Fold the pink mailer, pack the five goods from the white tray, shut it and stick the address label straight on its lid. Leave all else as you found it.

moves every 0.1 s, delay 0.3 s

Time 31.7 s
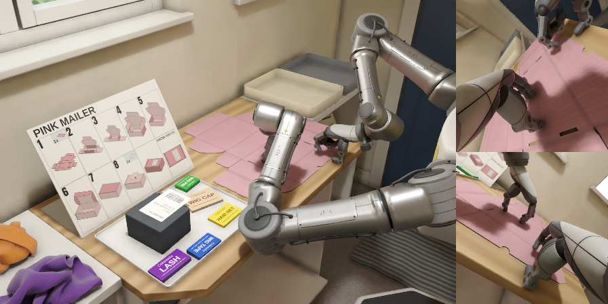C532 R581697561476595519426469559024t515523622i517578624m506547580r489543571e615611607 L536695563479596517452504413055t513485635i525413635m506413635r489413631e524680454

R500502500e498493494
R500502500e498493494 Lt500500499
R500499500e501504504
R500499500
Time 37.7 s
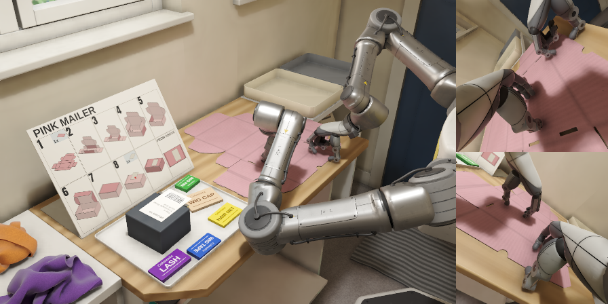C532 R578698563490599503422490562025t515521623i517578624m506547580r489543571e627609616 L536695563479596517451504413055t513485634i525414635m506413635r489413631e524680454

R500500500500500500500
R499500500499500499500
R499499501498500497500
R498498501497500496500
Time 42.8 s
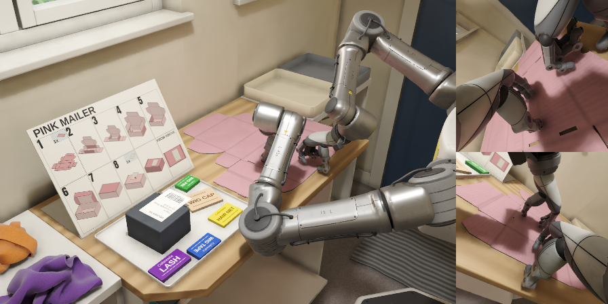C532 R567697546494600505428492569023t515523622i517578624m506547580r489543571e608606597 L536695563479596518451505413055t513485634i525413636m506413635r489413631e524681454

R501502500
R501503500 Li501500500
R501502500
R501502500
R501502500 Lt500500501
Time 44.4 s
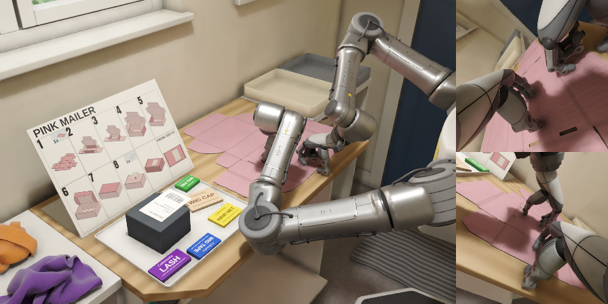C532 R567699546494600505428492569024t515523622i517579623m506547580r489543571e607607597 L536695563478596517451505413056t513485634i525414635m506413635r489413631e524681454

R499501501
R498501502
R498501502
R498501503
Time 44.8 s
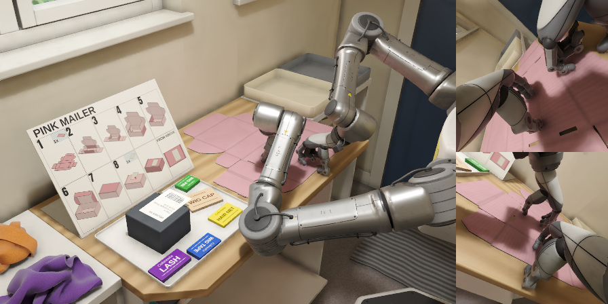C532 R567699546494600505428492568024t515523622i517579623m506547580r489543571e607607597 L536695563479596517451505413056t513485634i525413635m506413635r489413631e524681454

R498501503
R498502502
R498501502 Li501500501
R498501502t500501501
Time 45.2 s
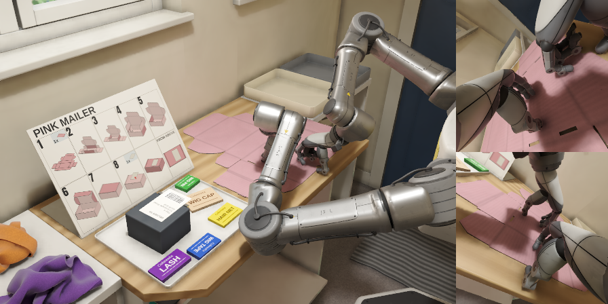C532 R566699547494600505428492569025t515522622i517579623m506547580r489543571e608608598 L536695563478596517451505413056t513485634i525413635m506413635r489413631e524680454

R498502502t500502501
R498501502
R498501503
R498502503
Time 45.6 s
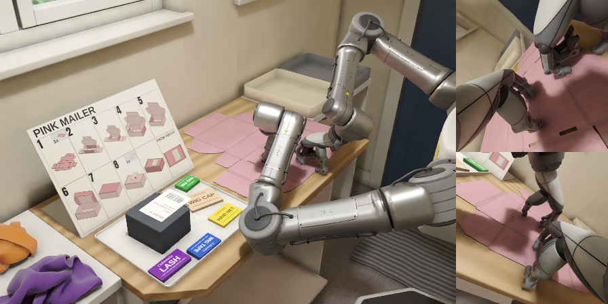C532 R565699547494600505428492568025t515522622i517579623m506547580r489543571e608608598 L536695563479596518451505413056t513485634i525413636m506413635r489413631e524681454

R498502503
Rt501504500
R498501502t501505500
Rt501506500 Li502500500
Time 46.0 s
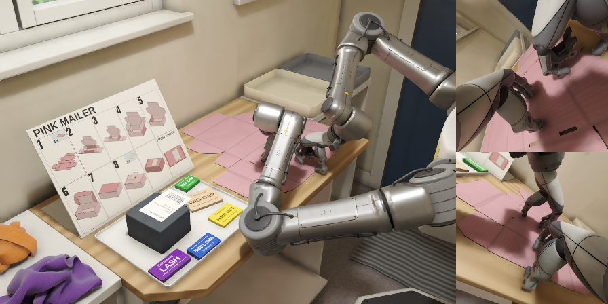C532 R565699548494600505428492568027t515520623i517579623m506547580r489543571e608608599 L536695563479596518451505413055t513485634i525413636m506413635r489413631e524681454

Rt501507499
Rt501508499
hold
Rt502509499
hold
Rt502510499
hold
Rt502511498
Li501500500
Rt502512498
Rt502512498 Lt500500501
Rt502513498
R500500500500500500500
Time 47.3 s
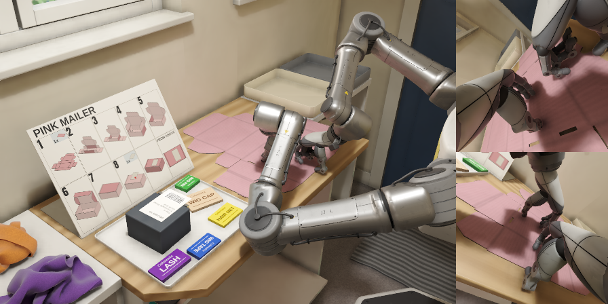C532 R565699548494600505427492568027t515520622i517579623m506547580r489543571e608608599 L536695563478596517451505413056t513485634i525413635m506413635r489413631e524680454

R499500501t502514498
R497500503499500499500
R496499504
R496499504498501498500
R497498504498501498500
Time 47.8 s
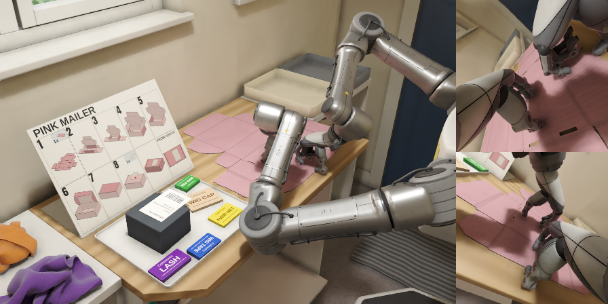C532 R565699548495600504427494568025t515522623i517579623m506547580r489543571e609608599 L536695563478596517451504413055t513485635i525413635m506413635r489413631e524680454

R497498504497500497500t503514496
R497497503497500497500 Lt500500499
R496497503497500496500
R496497503496500496500
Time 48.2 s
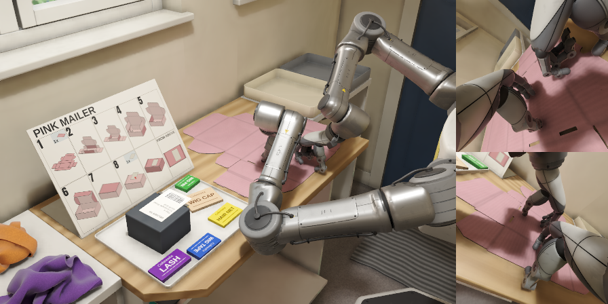C532 R565698548498600502427497569026t515521623i517579623m506547580r489543571e610608601 L536695563478596517451504413055t513485635i525413635m506413635r489413631e524680454

R496496504496500495500t503515496
R496496504496500495500 Li501501501
R496496504495500495500 Lt500500501
R496496504495500495500t503516495
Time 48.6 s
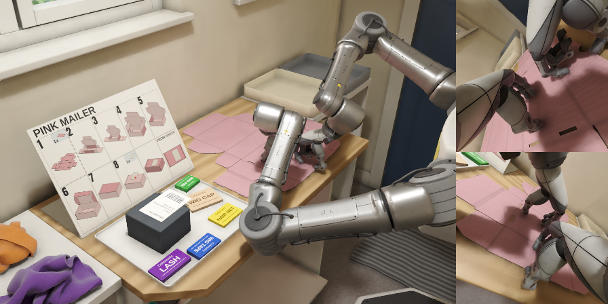C532 R565698548505600496428506569026t515521623i517579623m506547580r489543571e612609604 L536695563479596518451505413056t513485633i525413635m506413635r489413631e524681454

R495496504495500495500
R495496504495500495500
R495496504496500496500t503516495
R496497503497500496500
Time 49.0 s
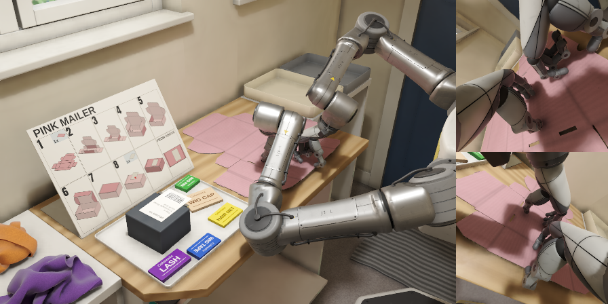C532 R564696548514598489429518568025t515521623i517579623m506547580r489543571e615610607 L536695563479596518451505413056t513485634i525413636m506413635r489413631e524681454

R496497503497500497500
R496498503498500498500t503517494
hold
Lt500499501i502500500
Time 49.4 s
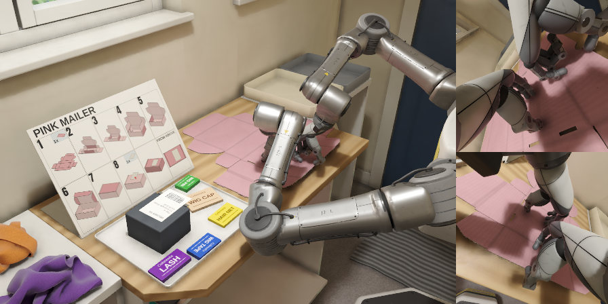C532 R564695548520597485430525567025t515522623i517579623m506547580r489543571e616611608 L536695563479596518451505413056t513485634i525414636m506413635r489413631e524681454

hold
Lt500499500
Ri500499500
Rt503517494
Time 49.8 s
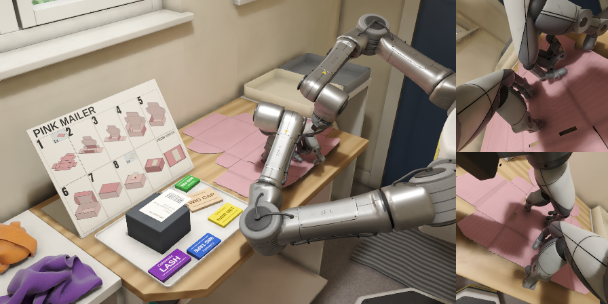C532 R564695548521596484430526566025t515522622i517579623m506547580r489543571e616612609 L536695563478596518451505413055t513485634i525413636m506413635r489413631e524680454

hold
Li501500500
Rt502510497i500499500
Rt501506499i501496499m500500499r500500499
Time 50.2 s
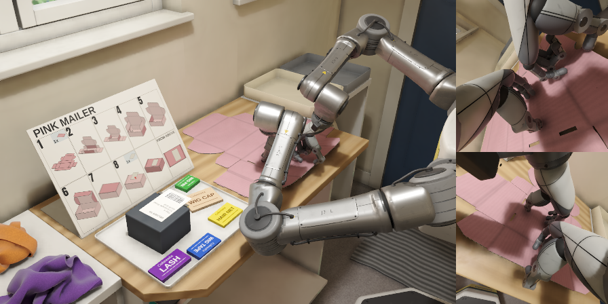C532 R564695548521596484430526566025t515522622i517579623m506547580r489543571e616612609 L536695563479596518451505413056t513485634i525413635m506413635r489413631e524681454

R497498503t501508499i501493499m500500496r500500497
R498497502501500502500t501509498i501494498r500500497
R499496500502500503500t499497501i499504501m500500502r500500501
R501500500499500499500
Rt499495501
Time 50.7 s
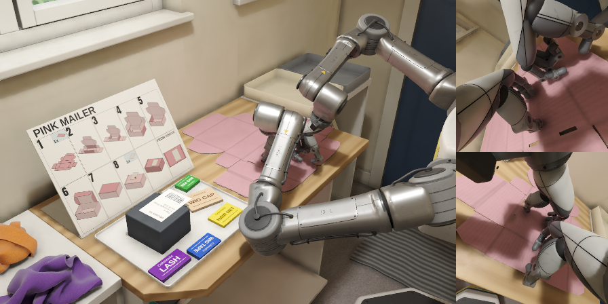C532 R563695549520597484430525566015t516528621i518572622m507547577r489543569e616611609 L536695563479596517451505413056t513485634i525413635m506413635r489413631e524680454

Rr500500501
hold
hold
L501510499
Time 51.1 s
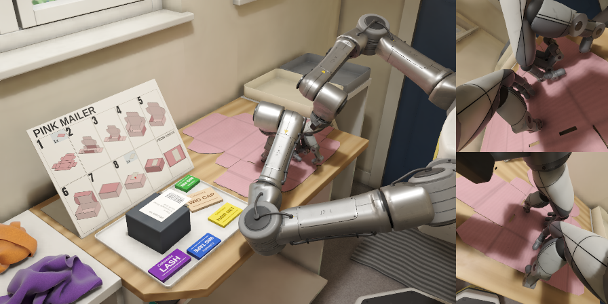C532 R563695549520596483430526566024t515523622i517578623m506547580r489543571e616612609 L536695563479596517451505413056t513485634i525413635m506413635r489413631e524680454

R500500500 L501508499
L501506499
L501505499i500501501
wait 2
L501504500
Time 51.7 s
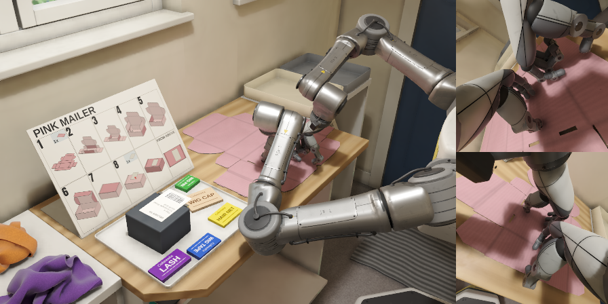C532 R563695549520596483430526566024t515523622i517578623m506547580r489543571e616612609 L536695563479596517451505413055t513485634i525413636m506413635r489413631e524680454

hold
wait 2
Li500500499 B494501500
B481504499
B466507497
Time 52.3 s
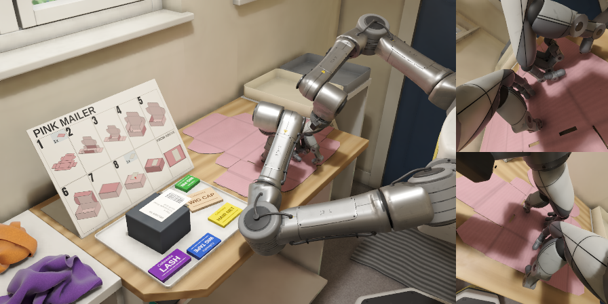C532 R563695549520596483430526566024t515523622i517578623m506547580r489543571e616612609 L536695563479596517451505413055t513485634i525414636m506413635r489413631e524680454

L505504495 B454510496
Li501500500 B447511496
B446511496
B451510497
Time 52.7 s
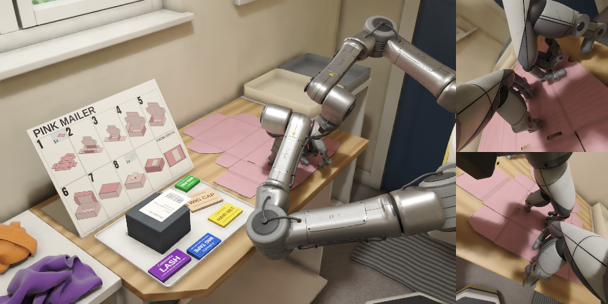C532 R573695541520596483430526567024t515523622i517579624m506547580r489543571e627611600 L546695555479596517450504413055t513484634i525414635m506413635r489413631e533680446

Lt500501501 B462508497
B476505498
hold
hold
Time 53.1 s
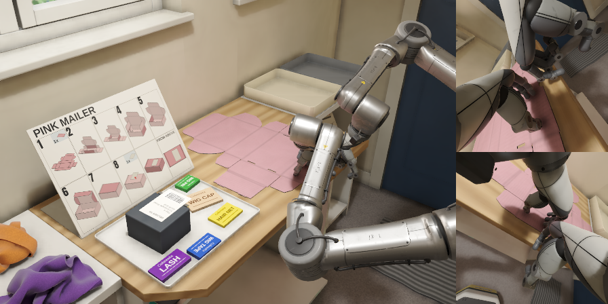C532 R589694526520597483431526568024t515523622i517579623m506547580r489543571e643612586 L562695540479596518450505414055t513485634i525414635m506413635r489413631e548680432

R500500501500500500500
Lt500499500
Lt500499499i499500500
hold
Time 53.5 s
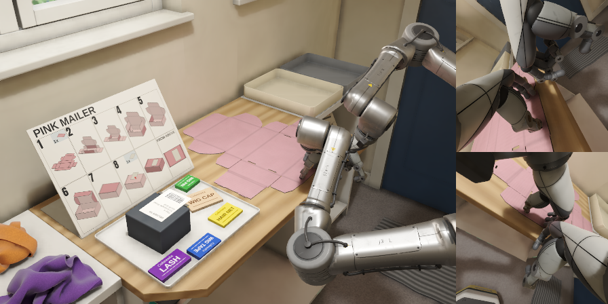C532 R590695526520596483431526568024t515523622i517579624m506547580r489543571e645612584 L563695539479596517450504413056t513486635i526414635m506413635r489413631e549680431

Li499500501
hold
R501500500 Lt500498500
Li500499500
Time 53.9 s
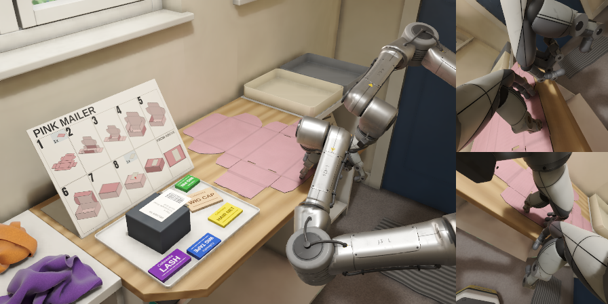C532 R591695525520597483431526568024t515523622i517579623m506547580r489543571e645611584 L563695539479596517450505414056t513486634i525414635m506413635r489413631e549680431

R502498501500500501500t500498500i500502500 L501499500t500501500i500496500m500497500r500498500
R506495502498499503500t499494502i499506502 L501497500499498500500t499505500i500492500m500494500r500494500
R512492504497498505500t498492505i499509505 L501495501499495499500t498510500i500489500m500491500r500491500
R520488507495496508500t498490508i500510508 L503492501498493498500t498512500i500490500m500490500r500490500
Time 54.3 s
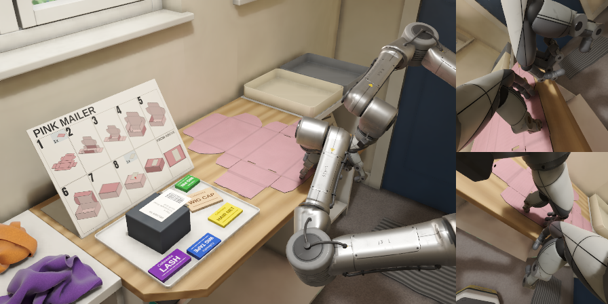C532 R591695525520597483431526568025t515522622i517579624m506547580r489543571e645611584 L563695539480596517450505414057t513486634i525413636m506412635r489412631e549680431

R524485510494495510500t497489509i500507509 L503490501497491498500m500492500r500492500
R526483514493495512500t497487506i500509506 L503489503496490498500
R526483519492496513500i500510502 L503489504496489498500t500501500
R523483528491497513500t499492500i501511500 L502490505497488497500
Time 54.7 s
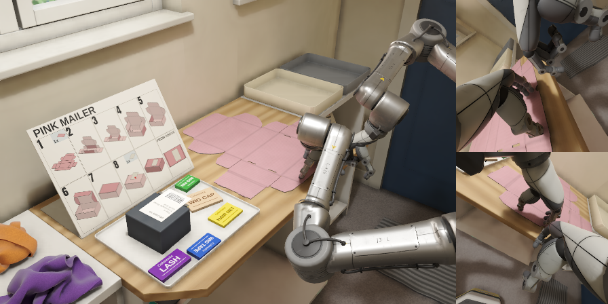C532 R597690528510597478425522562043t512510631i516592633m506547580r489543571e658610593 L564693539481597513458504409081t511498634i525400636m507401636r489401631e549678433

R519484535491499513500t499492500i501510500 L501492507498488497500
R514486540492501512500t498491499i500510499 L500496509498488497500
R511488542492501511500t499492499e572511508 L500499510499488498500
R508489542492502511500 L500500511499488498500
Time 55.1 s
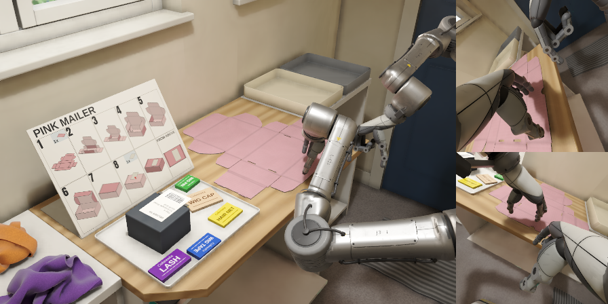C532 R606683539492594466419514557063t510498634i517606635m506547580r489543571e688613605 L564689542484599505475501403083t510499634i525400636m507399636r489399631e549675438

R507489543492503512500i500501500 L499499511499488497500
R506489543492503511500 L498499511499488497500
R502489544492503510500 L498499511500488498500
R497491543491505508500 L499499510500488498500
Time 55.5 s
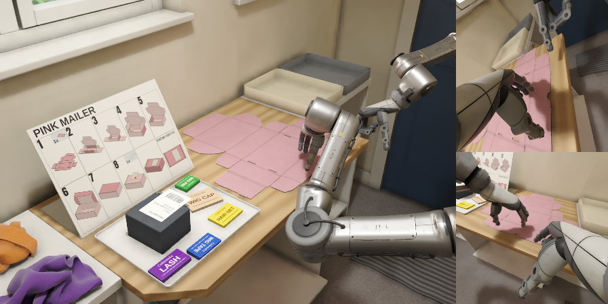C532 R609678558476586456418507557074t509490633i516612634m506547580r489543571e717617607 L564689546488599500493499400083t510499634i525400636m507399636r489399631e550675444

R490494541490507506500 L499499510500488498500
R481497537489508502500 L499499511499488498500
R473500533488510498500e478507508 L499500511499488497500
R469502530487511496500 L498499511500488497500
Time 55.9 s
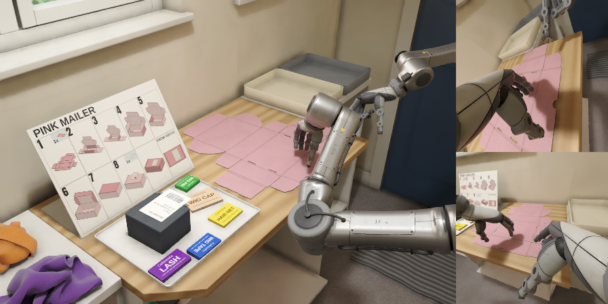C532 R607673576463576447422505562074t509490633i516612634m506547580r489543571e730621605 L564688551492600497511498401083t510499634i525400636m507399636r489399631e552675450

R468502527487510496500 L498498511500488498500
R468502527488510496500 L498498511499487498500
R468502527488511495500 L500499511499488498500
R468502527488511495500e463508505 L499499510500488498500
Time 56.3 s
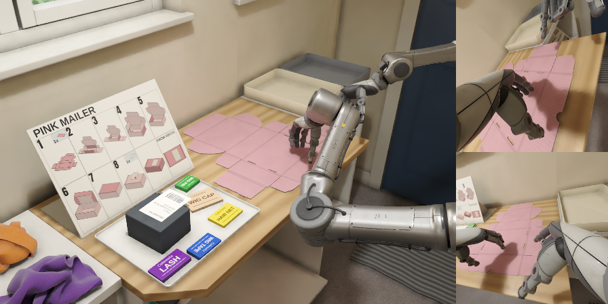C532 R594674590459567439432522570074t509490633i516612634m506547580r489543571e719625608 L563689557497600495529496404083t510499634i525400636m506399636r489399631e554674456

R467502526488510495500 L499501510500488498500
R467501526488510495500 L500506509500488499500
R469502525488511495500 L502509508500488499500
R473502521490509496500 L502508506500489500500
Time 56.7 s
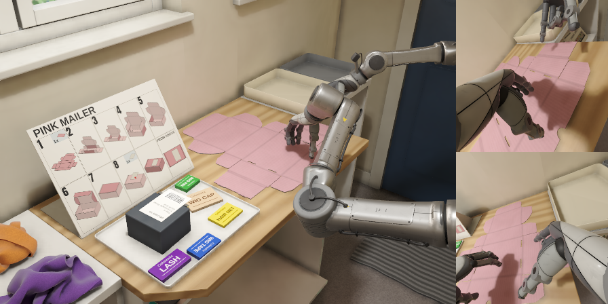C532 R580675603454559433445540573074t509490633i516612634m506547580r489543571e704629611 L562689562502600494546493412083t510499634i525400636m506399636r489399631e557673463

R478501516493507497500 L503507504500492501500
R484500510495506498500 L502505502500495501500
R490499506497504499500 L501503500500496500500
R496499501498502499500 L501501499
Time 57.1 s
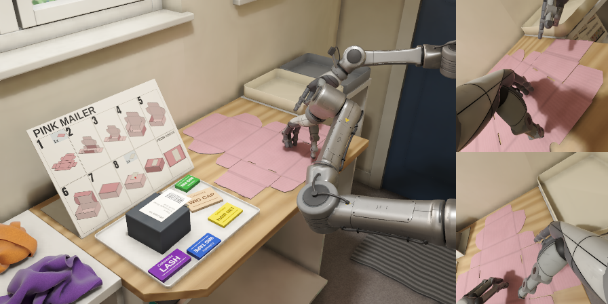C532 R567676614449551431458556572074t509490633i516612634m506547580r489543571e691634610 L563693565504600494560493420083t510499634i525400636m506399636r489399631e560675467

R499499499
hold
hold
hold
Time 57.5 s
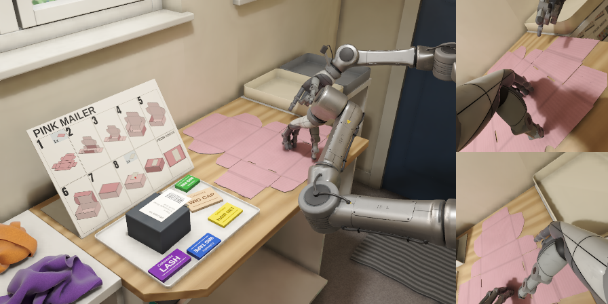C532 R565676615448549430461558571074t509490633i516612634m506547580r489543571e687634610 L563694566504600494562492422083t510499634i525400636m506399636r489399631e561675468

hold
R500498497
L499499498
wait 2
L501499499i500497500m500497500r500497500
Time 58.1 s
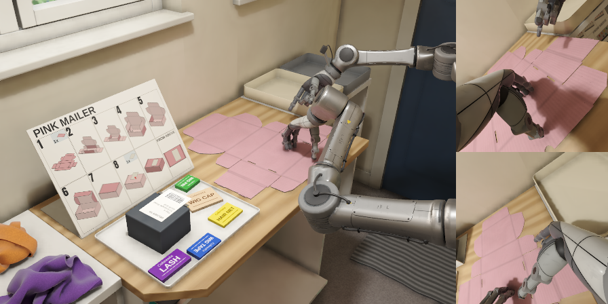C532 R565676614448549431461558571074t509490633i516612634m506547580r489543571e687634610 L563694566504600494562493422083t510499634i525400636m507399636r489399631e561675467

Li500491499m500483498r499489499
Li501483496m499483498r499489499
Li501483495m499483497r500491499
Li501487495m500489498r500493499
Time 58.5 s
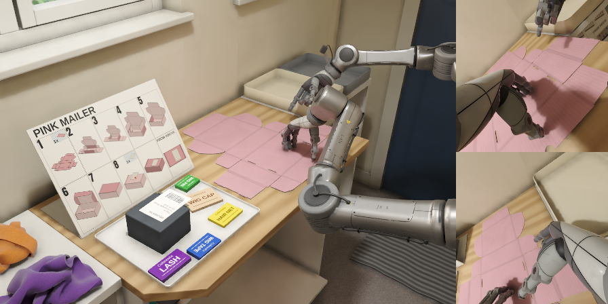C532 R565676614448549431461558571074t509490633i516612634m506547580r489543571e687634610 L563694566504600494562493422089t510499634i525395636m507393635r488394631e561675467

Li500491497m500492499
Li500494498m500494500
Li500496498m500494500r500499500
hold
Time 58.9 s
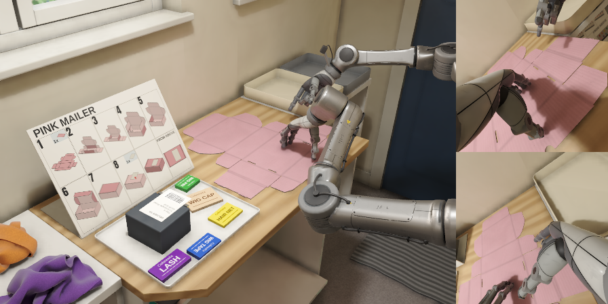C532 R565676614448549431461558571074t509490633i516612634m506547580r489543571e687634610 L563694566504600494562493422104t511499634i526376630m506374632r488383630e561675467

hold
hold
hold
hold
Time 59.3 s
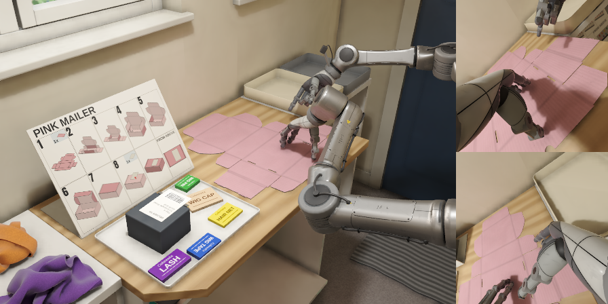C532 R565676614448549431461558571074t509490633i516612634m506547580r489543571e687634610 L563694566504600494562493422104t510499634i526376630m506368632r488382630e561675467

L500500499
L500501499
L501502499
L501502499
hold
L500501498
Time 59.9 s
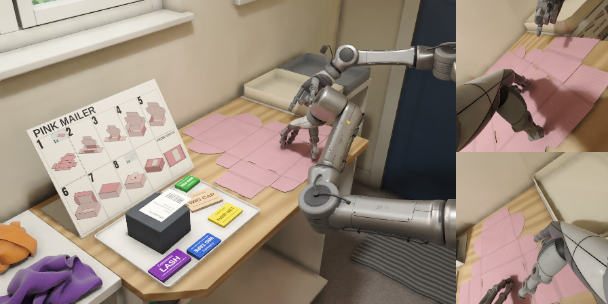C532 R565676614448549431461558571074t509490633i516612634m506547580r489543571e687634610 L563695566504600494562492422104t510499634i526376630m506368632r488382630e561676467

L500502498
hold
Lm500501500
Lm500502499
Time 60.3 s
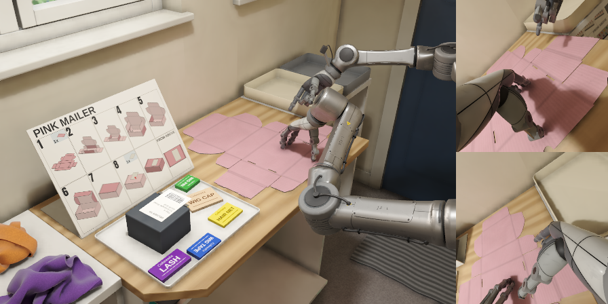C532 R565676614448549431461558571074t509490633i516612634m506547580r489543571e687634610 L563695566504600494562493422104t510499634i526376630m506368632r488382630e561676467

hold
hold
L501501499m499502502
L500502499m499503503
L500503498m499504504
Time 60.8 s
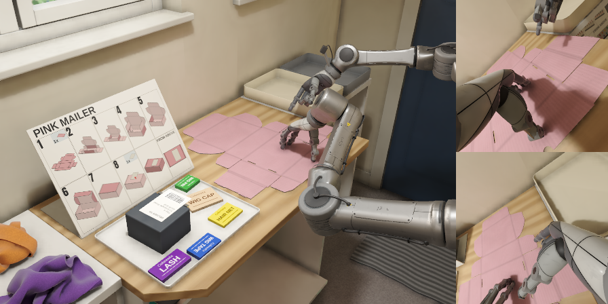C532 R565676614448549431461558571074t509490633i516612634m506547580r489543571e687634610 L563696566504600494562493422104t510499634i526376630m506368630r488382630e561677467

Lm499504504
L500504499
Lm500504502
Lm500504501
